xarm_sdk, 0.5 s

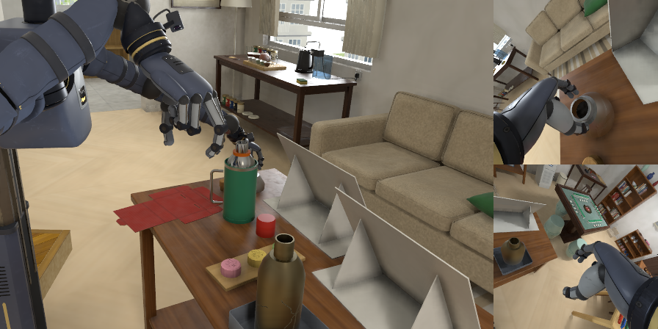R 351 -482 521, -1 0 -100, 79 -61 0, 65, tips 15 7 124, 24 86 126, 6 86 126, -10 40 66, -22 39 60. L 663 429 81, 0 0 -100, -87 -49 0, 65, tips 15 -6 125, 24 -87 126, 7 -86 125, -10 -40 66, -22 -39 60. Camera 297 -1121 749, 20 90 -38, 98 -20 5
right.set_servo_cartesian([350.7, -482.1, 521.4, -179.9, 0.4, 52.6])
right.set_gripper_position(571)
right.move_thumb(14.8, 6.9, 124.5)
right.move_index(23.5, 86.3, 125.5)
right.move_middle(6.4, 86.5, 125.6)
right.move_ring(-9.7, 40.2, 65.8)
right.move_little(-21.7, 39.4, 59.6)
left.set_servo_cartesian([662.9, 429.1, 81.3, -180.0, -0.2, -60.9])
left.set_gripper_position(580)
left.move_thumb(15.3, -6.0, 124.7)
left.move_index(23.8, -86.7, 125.5)
left.move_middle(6.6, -86.3, 125.5)
left.move_ring(-10.0, -40.2, 66.5)
left.move_little(-21.5, -38.9, 59.9)

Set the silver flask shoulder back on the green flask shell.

right.set_servo_cartesian([350.8, -482.2, 521.5, -179.9, 0.3, 52.6])
right.set_gripper_position(569)
right.move_thumb(14.9, 7.2, 124.4)
right.move_index(24.0, 86.3, 125.5)
right.move_middle(6.5, 85.9, 125.6)
right.move_ring(-9.8, 40.7, 65.3)
right.move_little(-21.4, 39.5, 58.9)
left.set_servo_cartesian([662.6, 429.4, 72.3, -179.9, -0.2, -60.9])
left.set_gripper_position(310)
left.move_thumb(15.6, -24.2, 123.4)
left.move_index(23.0, -71.9, 124.7)
left.move_middle(6.5, -70.5, 123.8)
left.move_ring(-10.0, -40.2, 64.5)
left.move_little(-21.0, -38.9, 58.4)
